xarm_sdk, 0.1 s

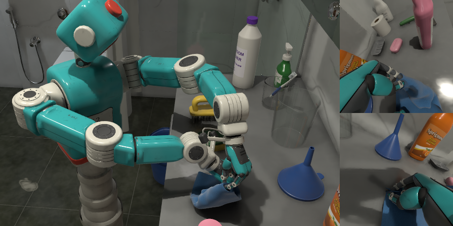R 429 183 14, -12 44 -89, 96 28 0, 0, tips 11 27 81, 11 37 82, 4 29 43, -7 27 38, -14 26 35. L 492 75 121, -19 -27 -94, -98 0 20, 0, tips 8 -26 81, 11 -36 82, 4 -30 42, -6 -28 37, -14 -28 34. Camera 789 -336 654, -62 53 -58, 65 76 1
right.set_servo_cartesian([428.9, 183.2, 13.6, 179.7, -27.0, 106.4])
right.set_gripper_position(0)
right.move_thumb(10.6, 26.8, 80.6)
right.move_index(11.2, 36.9, 81.9)
right.move_middle(4.5, 29.3, 42.8)
right.move_ring(-6.5, 26.8, 38.1)
right.move_little(-14.1, 26.2, 34.9)
left.set_servo_cartesian([492.0, 75.1, 120.7, 168.2, -15.7, -87.1])
left.set_gripper_position(0)
left.move_thumb(7.6, -26.0, 81.4)
left.move_index(11.1, -35.8, 81.8)
left.move_middle(4.2, -29.5, 41.8)
left.move_ring(-6.2, -28.0, 37.0)
left.move_little(-14.1, -27.8, 33.9)

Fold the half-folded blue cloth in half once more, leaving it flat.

right.set_servo_cartesian([429.0, 182.3, 19.6, 179.7, -27.1, 106.4])
right.move_thumb(11.6, 36.3, 76.7)
right.move_index(12.8, 26.2, 77.3)
right.move_middle(4.5, 29.3, 42.1)
right.move_ring(-6.5, 27.8, 37.5)
right.move_little(-14.0, 27.2, 34.2)
left.set_servo_cartesian([491.8, 75.1, 120.7, 168.2, -15.7, -87.1])
left.move_thumb(11.5, -38.9, 76.3)
left.move_index(12.5, -25.6, 77.4)
left.move_middle(4.1, -29.6, 41.8)
left.move_ring(-6.3, -27.6, 37.3)
left.move_little(-13.9, -27.8, 34.0)
